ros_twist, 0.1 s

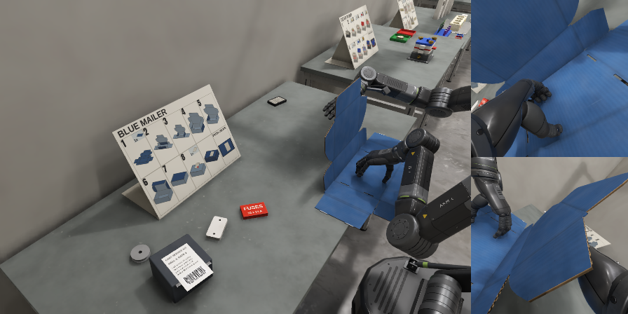R 542 -89 886, 4 42 -91, 7 90 42, 29, tips 56 104 74, 27 144 97, 4 153 102, -18 145 97, -40 123 85. L 351 28 797, 0 -1 -100, -100 -1 0, 65, tips 15 -7 125, 21 -87 125, 4 -86 125, -12 -88 122, -27 -88 110. Base. Camera 198 1049 1550, 48 -64 -60, -79 -61 1

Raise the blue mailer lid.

right_twist: {linear: {x: -0.082, y: 0.003, z: 0.011}, angular: {x: 0.00, y: 0.00, z: 0.07}}
right_gripper: {position: 0.030}
right_thumb: {thumb_x: 0.000, thumb_y: 0.000, thumb_z: 0.000}
right_index: {index_x: 0.000, index_y: 0.000, index_z: 0.000}
right_middle: {middle_x: 0.000, middle_y: 0.000, middle_z: 0.000}
right_ring: {ring_x: 0.000, ring_y: 0.000, ring_z: 0.000}
right_little: {little_x: 0.000, little_y: 0.000, little_z: 0.000}
left_twist: {linear: {x: 0.000, y: 0.000, z: 0.000}, angular: {x: 0.00, y: 0.00, z: 0.00}}
left_gripper: {position: 0.069}
left_thumb: {thumb_x: 0.000, thumb_y: 0.000, thumb_z: 0.000}
left_index: {index_x: 0.000, index_y: 0.000, index_z: 0.000}
left_middle: {middle_x: -0.005, middle_y: -0.011, middle_z: 0.000}
left_ring: {ring_x: 0.000, ring_y: 0.000, ring_z: 0.000}
left_little: {little_x: 0.000, little_y: 0.000, little_z: 0.000}
cmd_vel: {linear: {x: 0.000, y: 0.000}, angular: {z: 0.00}}
